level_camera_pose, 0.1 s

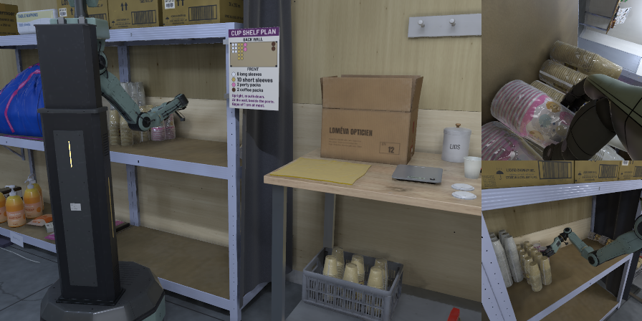R -519 362 2639, -28 40 87, -91 17 -37, 70, tips 20 12 149, 27 104 150, 6 98 150, -16 96 145. Base. Camera 1326, 0 23 97, 100 1 0
R370591910472540587409517463070t500500500i500500500m500500500r500500500 B500500500

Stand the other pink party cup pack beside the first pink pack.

R370591911472540587409518463055t503539492i500476498m500485497
